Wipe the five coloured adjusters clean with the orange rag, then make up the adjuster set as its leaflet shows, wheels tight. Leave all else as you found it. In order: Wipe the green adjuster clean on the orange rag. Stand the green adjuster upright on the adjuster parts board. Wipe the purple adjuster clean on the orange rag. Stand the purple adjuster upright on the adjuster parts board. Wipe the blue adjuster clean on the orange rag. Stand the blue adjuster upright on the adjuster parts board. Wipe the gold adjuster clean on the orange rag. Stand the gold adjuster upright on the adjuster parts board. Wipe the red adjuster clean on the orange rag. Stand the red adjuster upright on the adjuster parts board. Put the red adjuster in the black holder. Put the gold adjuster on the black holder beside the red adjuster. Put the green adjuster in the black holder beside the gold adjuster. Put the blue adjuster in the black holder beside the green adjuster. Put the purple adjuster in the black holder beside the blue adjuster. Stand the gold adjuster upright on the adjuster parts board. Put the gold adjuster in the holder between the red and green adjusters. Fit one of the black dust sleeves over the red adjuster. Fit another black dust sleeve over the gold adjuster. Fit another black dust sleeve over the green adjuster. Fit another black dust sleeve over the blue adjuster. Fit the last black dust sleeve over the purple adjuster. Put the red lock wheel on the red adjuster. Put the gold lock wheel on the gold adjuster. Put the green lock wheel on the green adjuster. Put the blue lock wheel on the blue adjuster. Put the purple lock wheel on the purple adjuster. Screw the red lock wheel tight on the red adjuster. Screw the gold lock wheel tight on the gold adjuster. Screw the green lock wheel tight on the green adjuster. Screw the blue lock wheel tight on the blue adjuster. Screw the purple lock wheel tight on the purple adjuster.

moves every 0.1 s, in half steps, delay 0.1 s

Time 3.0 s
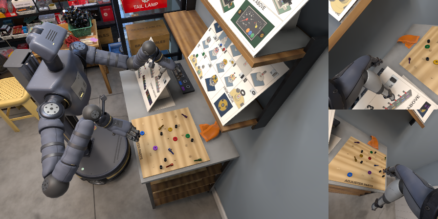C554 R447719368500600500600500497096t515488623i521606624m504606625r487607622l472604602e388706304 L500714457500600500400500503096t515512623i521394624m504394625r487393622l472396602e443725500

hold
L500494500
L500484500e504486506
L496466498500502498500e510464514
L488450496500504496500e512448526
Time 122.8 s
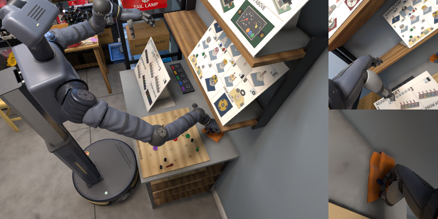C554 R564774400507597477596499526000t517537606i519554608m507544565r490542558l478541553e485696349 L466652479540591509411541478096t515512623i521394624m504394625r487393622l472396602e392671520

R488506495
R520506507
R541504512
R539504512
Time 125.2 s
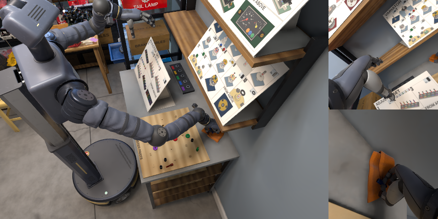C554 R564774400507597477596499526000t517537606i519554608m507544565r490542558l478541553e485697349 L466652479540591509411541478096t515512623i521394624m504394625r487393622l472396602e393671520

R490506495
R522506505
R541504512
R539504512
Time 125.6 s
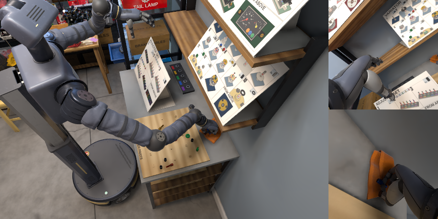C554 R563774400507597477596499526000t517537606i519554607m507544565r490542558l478541553e485697352 L466652479540591509411541478096t515512623i521394624m504394625r487393622l472396602e393671520

R508506502
R475504491
R457506487
R461506486
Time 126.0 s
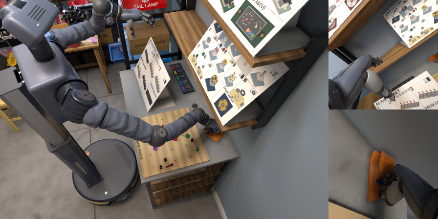C554 R563774400507597477596499526000t517537606i519554608m507544565r490542558l478541553e485697349 L466652479540591509411541478096t515512623i521394624m504394625r487393622l472396602e393671520

R490504497
R522506507
R541506512
R539504512
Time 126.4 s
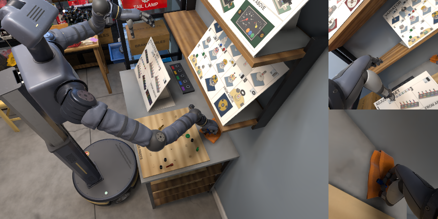C554 R563774400507597477596499526000t517537606i519554607m507544565r490542558l478541553e485697352 L466652479540591509411541478096t515512623i521394624m504394625r487393622l472396602e393671520

R508504502e505494512
R475506491e498496472
R457506487
R459506486
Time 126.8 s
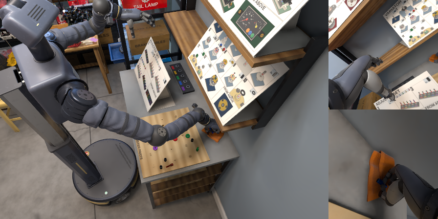C554 R563774400507597477596499526000t517537606i519554608m507544565r490542558l478541553e485696349 L466652479540591509411541478096t515512623i521394624m504394625r487393622l472396602e392671520

R490506497
R520506505
R524506507
hold
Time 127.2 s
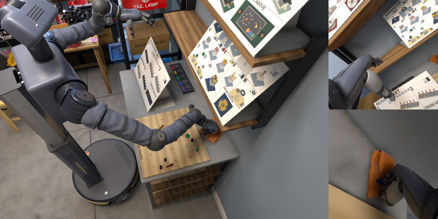C554 R563774400507597477596499526000t517537606i519554607m507544565r490542558l478541553e485696351 L466652479540591509411541478096t515512623i521394624m504394625r487393622l472396602e392671520

hold
hold
hold
R500502498
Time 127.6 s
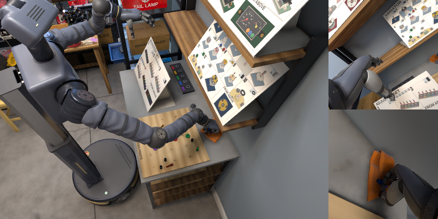C554 R563774400507597477596499526000t517537606i519554607m507544565r490542558l478541553e485696351 L466652479540591509411541478096t515512623i521394624m504394625r487393622l472396602e392671520

R500496498
R498484498
R494470500500498500500
R480454503500494500500t501503499i501497499
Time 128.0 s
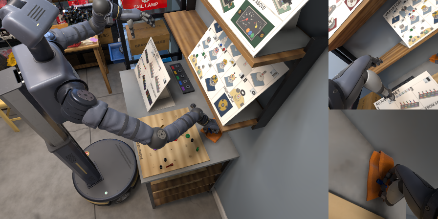C554 R563772400507597477596500526000t517537606i519554608m507544565r490542558l478541553e486695348 L467652479540591509411541478096t515512623i521394624m504394625r487393622l472396602e392671520

R460446506500492500500t500502499m500500501r500500501l501500501
R435454512500488500500m500500502r500500502
R413468515500482502500
R397482518500478502500t501503499i500497498m500500502l500500501e489488445
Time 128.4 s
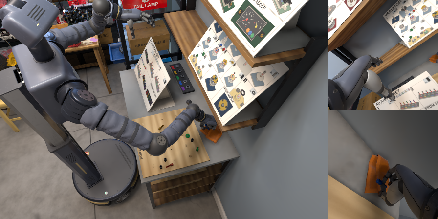C554 R553762402509597478594499534000t517536606i519554608m507544566r490542559l479541554e484692337 L466652479540591509411541478096t515512623i521394624m504394625r487393622l472396602e392671520

R387492519500476500500m500500501e487492453
R381500521500474502500t501504498i500496498m500500499r500500499e486496461
R379502521500474502500t501505498l500500499
R379502521500474502500m500500498r500500498
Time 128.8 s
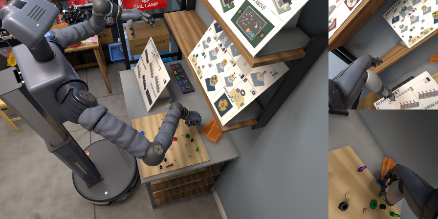C554 R529760407513597480586499550000t518537606i519554608m507544567r490542559l478541554e481691328 L466652479540591509411541478096t515512623i521394624m504394625r487393622l472396602e393671520

R379500521500474502500l500500498
R381500521498474502500t500504498r500501499
R381502521500474500500
R383502523500474500500
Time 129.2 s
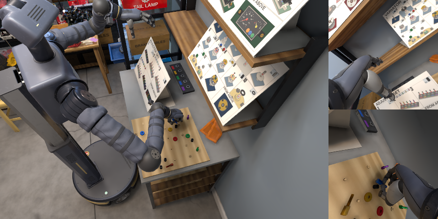C554 R504760411516597482575500566000t517537606i519554608m507544565r490542558l478541552e478694324 L466652479540591509411541478096t515512623i521394624m504394625r487393622l472396602e393671520

R385504521500476502500e490520507
R395512518500478502500t501502499i501497498m500500501r500499501l501500501
R407520518500480500500l501500502
R429528512500484500500m500500502r500499502
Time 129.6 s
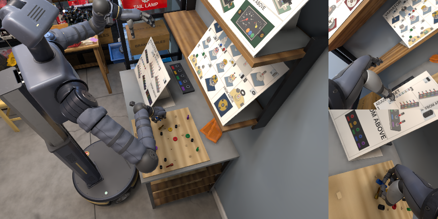C554 R481762415519597486563499578000t517537606i519554608m507544566r490542558l478541553e475700326 L466652479540591509411541478096t515512623i521394624m504394625r487393622l472396602e393671520

R450530509500488502500t500503499
R470524506
R486514503500496500500
R496508500500498500500
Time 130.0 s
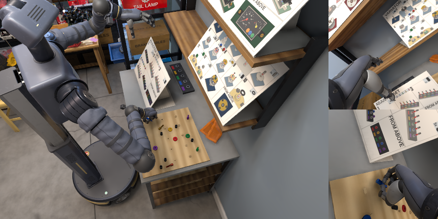C554 R471767417519597487557500582000t517536606i519554608m507544567r490541560l479541554e472703328 L466652479540591509411541478096t515512623i521394624m504394625r487393622l472396602e393671520

hold
hold
hold
R500506500
R498512500
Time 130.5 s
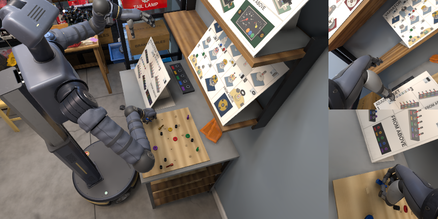C554 R471768417519597487557500582000t517537606i519554608m507544567r490541560l479541554e472704328 L466652479540591509411541478096t515512623i521394624m504394625r487393622l472396602e393671520

R498520500
R498522500
R500516500
R500510500
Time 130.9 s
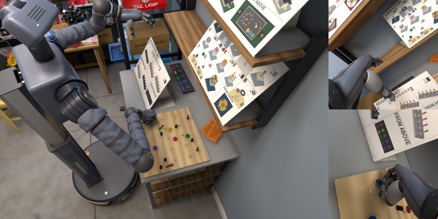C554 R470772417519597487557500582000t517537606i519554608m507544567r490541560l479541554e471705328 L466652479540591509411541478096t515512623i521394624m504394625r487393622l472396602e393671520

hold
hold
hold
Rt500501499i500499499
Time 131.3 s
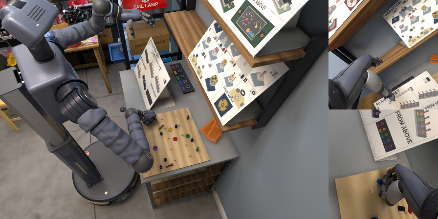C554 R471773417519597487557500582000t517536606i519554608m507544567r490541560l479541554e471705328 L466652479540591509411541478096t515512623i521394624m504394625r487393622l472396602e393671520

Rt500499500i500499500
Rt500498500i500501500
Rt500497500i500503500
Rt500496500i499505500
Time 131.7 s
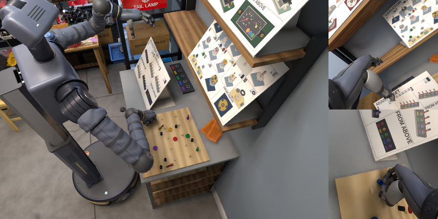C554 R471773417519597487557500582000t517535606i519554608m507544567r490541560l479541554e471705328 L466652479540591509411541478096t515512623i521394624m504394625r487393622l472396602e393671520

Rt500494501i499510500m500500502r500500502l500499501
Rt501497500i499510500m500500504l500499503
Ri499508500m499500505r500500503l500499504
Rm499500504
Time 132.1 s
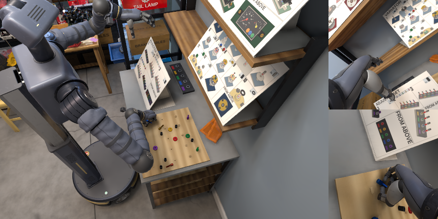C554 R471773417519597487557500582010t517530607i518564608m507544570r490541562l478540556e471705328 L466652479540591509411541478096t515512623i521394624m504394625r487393622l472396602e393671520

Ri499502500m500500503r500500502
Rr500500502l501500501
Ri499499500m500500501l501500501
R500500500504500508500i500497500
R500500500513500521500r500499501l500500501
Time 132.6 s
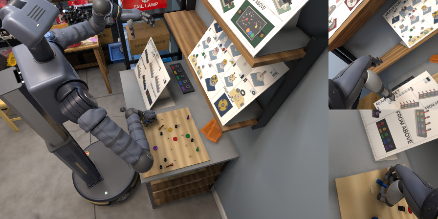C554 R470773417519597488557500582010t518530606i517567608m506544574r490541565l479539559e471705327 L466652479540591509411541478096t515512623i521394624m504394625r487393622l472396602e393671520

R502500498522500535500i500497500
R502500496529500542500r500499501e513452457
R502500498533500546500i500499500
R502502498535500550500
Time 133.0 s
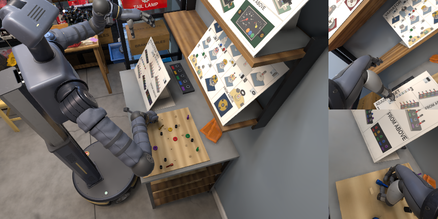C554 R470773418493600504556500583009t518530606i518564608m506544574r490540566l479539560e473696320 L466652479540591509411541478096t515512623i521394624m504394625r487393622l472396602e393671520

R502500500533500546500
R502498500529500540500
R502498500520502529500
R504500500509502513500
